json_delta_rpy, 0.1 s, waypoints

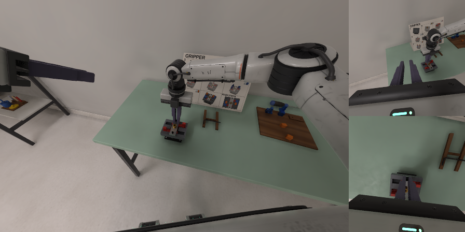R 531 -64 79, -1 -1 -100, -36 -93 1, 9. L 455 191 377, 69 -43 -58, -53 -85 0, 19. Base. Head -7 48. Camera 148 -9 530, 67 -8 -74, -11 -99 0

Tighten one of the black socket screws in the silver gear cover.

{"right": {"position": {"x": 1.6, "y": 0.0, "z": 0.7}, "rotation": {"roll": 0.1, "pitch": -0.5, "yaw": -37.7}, "grip": 0.05}, "left": {"position": {"x": -0.2, "y": -0.4, "z": -0.6}, "rotation": {"roll": 0.1, "pitch": 0.1, "yaw": 0.1}}, "head": {"pan": 0.1, "tilt": 0.0}}
